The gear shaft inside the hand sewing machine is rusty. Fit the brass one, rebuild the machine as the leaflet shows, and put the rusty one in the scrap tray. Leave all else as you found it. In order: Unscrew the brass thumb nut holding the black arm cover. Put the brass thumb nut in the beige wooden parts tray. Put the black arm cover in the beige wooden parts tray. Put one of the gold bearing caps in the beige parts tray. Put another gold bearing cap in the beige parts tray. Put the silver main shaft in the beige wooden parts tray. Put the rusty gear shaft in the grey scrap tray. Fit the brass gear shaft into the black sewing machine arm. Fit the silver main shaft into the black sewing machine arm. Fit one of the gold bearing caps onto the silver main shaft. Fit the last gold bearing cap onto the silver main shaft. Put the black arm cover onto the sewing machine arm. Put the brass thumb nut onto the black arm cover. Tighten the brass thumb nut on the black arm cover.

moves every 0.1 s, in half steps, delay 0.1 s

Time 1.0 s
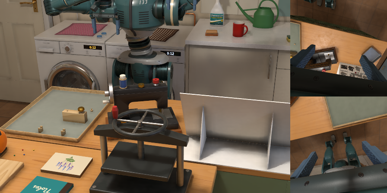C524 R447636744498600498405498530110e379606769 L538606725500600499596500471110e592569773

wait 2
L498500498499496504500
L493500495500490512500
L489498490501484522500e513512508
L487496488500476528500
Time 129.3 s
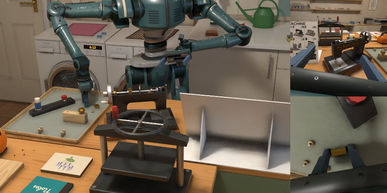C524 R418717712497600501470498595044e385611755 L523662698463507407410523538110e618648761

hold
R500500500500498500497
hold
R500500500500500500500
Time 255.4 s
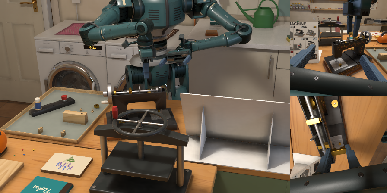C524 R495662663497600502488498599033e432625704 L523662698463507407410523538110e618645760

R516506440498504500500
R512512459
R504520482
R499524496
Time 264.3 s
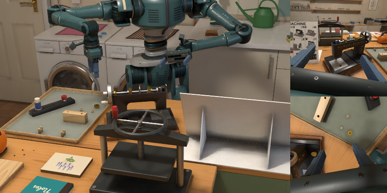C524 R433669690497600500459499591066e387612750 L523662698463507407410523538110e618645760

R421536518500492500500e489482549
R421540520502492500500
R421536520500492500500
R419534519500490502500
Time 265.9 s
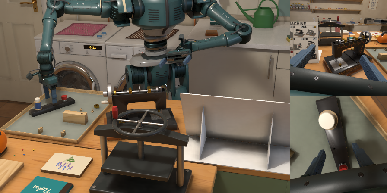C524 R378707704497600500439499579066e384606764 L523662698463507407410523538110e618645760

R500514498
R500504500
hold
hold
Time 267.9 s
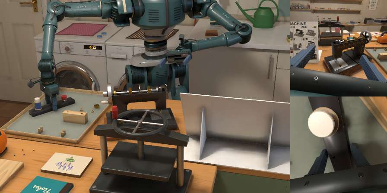C524 R378716703497600500439498579055e384610758 L523662698463507407410523538110e618645760

R500500500500500500460
R500500500500500500490
R500500500500500500490
R500500500500500500490
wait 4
R500492500
R500482500
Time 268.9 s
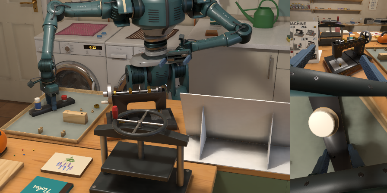C524 R378716703497600500439498579044e384610758 L523662698463507407410523538110e618645760

R498468500
R500458500
R508444497
R517436496500502500500e496486532
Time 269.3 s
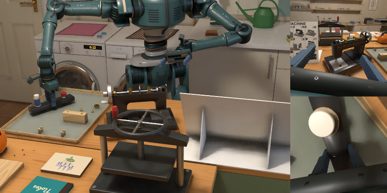C524 R378710703497600500439498579044e384607761 L523662698463507407410523538110e618645760

R523436495500504500500
R527442496500504500500
R535446495500506500500
R548450490500506500500
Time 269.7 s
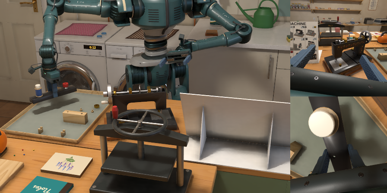C524 R382697703497600500441498580044e383604768 L523662698463507407410523538110e618645760

R560456486500506500500
R569464485500508500500
R569466485500508500500
R569462485502508498500
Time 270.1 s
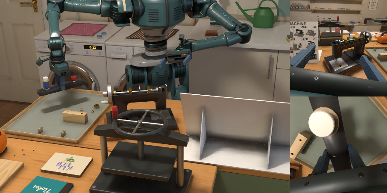C524 R394688700496600500445498584044e383603769 L523662698463507407410523538110e618645760

R571462485500508498500
R573466484500508500500
R571466481500508500500
R569466479500508498500
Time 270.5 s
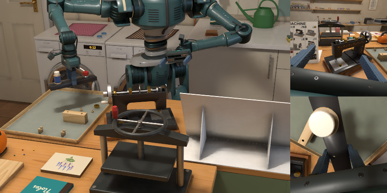C524 R409680697496600500450498587044e384604765 L523662698463507407410523538110e618645760

R570466477500508498500
R571468479500508500500
R571466481500508500500
R571464483500508500500
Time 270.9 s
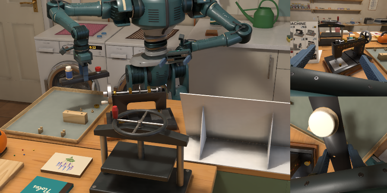C524 R424673692497600501456498590044e385609756 L523662698463507407410523538110e618645760

R569464481500508500500
R570468477500508500500
R568474473500508498500
R568478471500510498500
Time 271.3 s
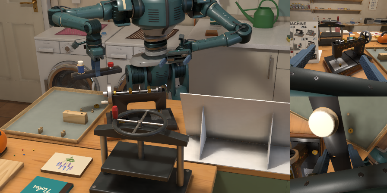C524 R439666688496600501462498592044e389615744 L523662698463507407410523538110e618645760

R569478469500510500500
R571476467500510500500
R573478467498510500500
R573480467498510500500
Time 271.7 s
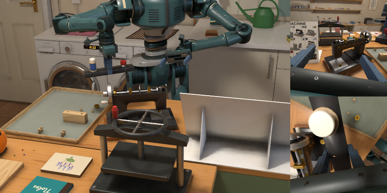C524 R454661681497600502469497595044e398620729 L523662698463507407410523538110e618645760

R571482467500510500500e556504441
R573480467500510498500
R571480467500510500500
R565484466500510500500e558492455
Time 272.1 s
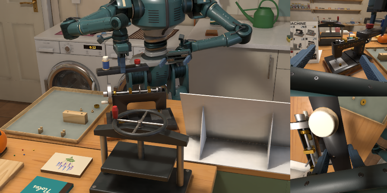C524 R470658674497600502476498597044e410622716 L523662698463507407410523538110e618646760

R550492456498510500500e551484464
R534496444498508500500
R525500437498508498500
R519506436500508498500
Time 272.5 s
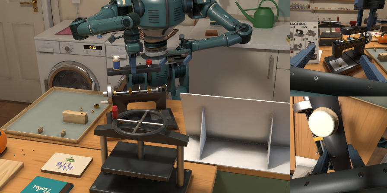C524 R480656666497600502483498599044e423620708 L524662698463507407410523537110e618645760

R516508444500508500500
R514510453498506500500
R510514473498504500500
R503518490
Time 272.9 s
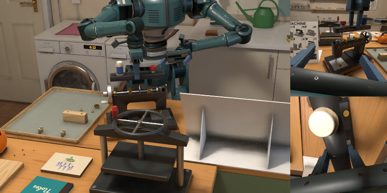C524 R484658652497600502489498599044e432620703 L523662698463507407410523538110e618645760

R500518500
R498514502
R500506502
hold
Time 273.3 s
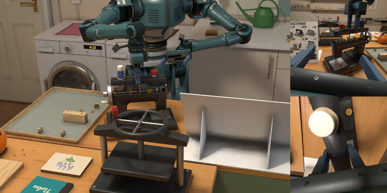C524 R485661651497600502490498599044e433621703 L523662698463507407410523538110e618645760

hold
R500500500
R498504500
R498508502
R500510502
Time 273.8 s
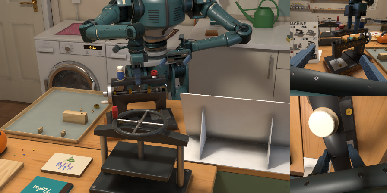C524 R485662651497600502490498599044e432622703 L523662698463507407410523538110e618645760

R502512500
R502510500
R502508500
R502506502
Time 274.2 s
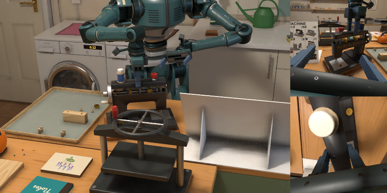C524 R485665651497600502490498599044e432623703 L523662698463507407410523538110e618645760

R502506502
R502504502
hold
hold
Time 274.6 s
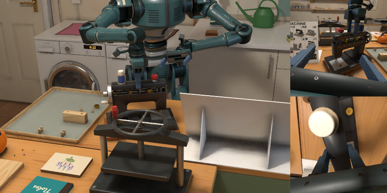C524 R485667651497600502490498599044e432624704 L523662698463507407410523538110e618645760

hold
R500500500
R500502500
R500504500
R500506500
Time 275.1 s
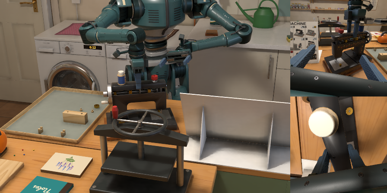C524 R485667651497600502490498599044e432624704 L523662698463507407410523538110e618645760

R500506500
R500504500
hold
R500500500
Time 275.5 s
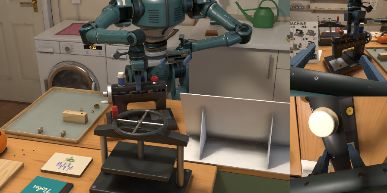C524 R485669651497600502490498599044e432625704 L523662698463507407410523538110e618645760

hold
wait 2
R500500500
R500502500
R500504500
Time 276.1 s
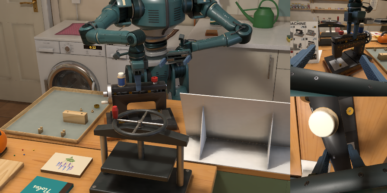C524 R485669651497600502490498599044e432625704 L523662698463507407410523538110e618645760

R502506502
R502506502
R500504502
hold
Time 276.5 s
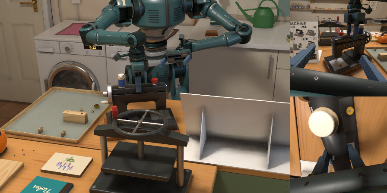C524 R485671651497600502490498599044e432625704 L523662698463507407410523538110e618645760

R500500500
hold
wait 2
R500500500
hold
